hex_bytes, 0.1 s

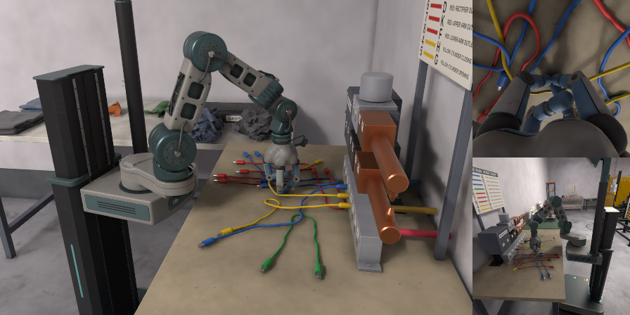R 128 582 1153, 0 100 0, -16 0 -99, 5, tips 0 -12 157, 13 0 158, 0 12 158, 23 0 98. Base. Camera 601, -1 38 93, 100 2 0

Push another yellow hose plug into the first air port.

800800800800800800F89800800800800800800800800800800800800800800800
